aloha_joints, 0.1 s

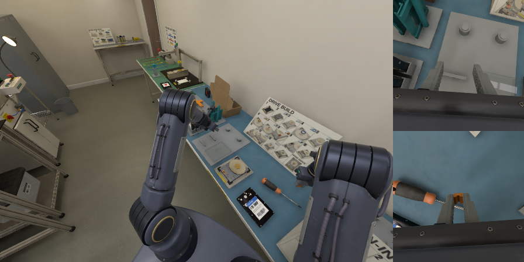R joints -26 54 -54 87 27 52 138, 526 -276 85, 0 0 -100, 24 -97 0, 15. L joints -11 45 -31 89 65 24 93, 652 247 126, 60 -22 -77, -34 -94 0, 50. Torso joints 581. Camera 45 40 736, 61 34 -72, 49 -87 0
[-0.185, 0.779, -0.546, 1.551, 1.132, 0.414, 1.618, 0.46, -0.447, 0.936, -0.942, 1.524, 0.472, 0.911, 2.400, 0.14, 0.581]

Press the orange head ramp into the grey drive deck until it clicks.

[-0.185, 0.778, -0.545, 1.551, 1.132, 0.414, 1.617, 0.46, -0.551, 0.947, -0.903, 1.561, 0.448, 0.888, 2.373, 0.07, 0.581]
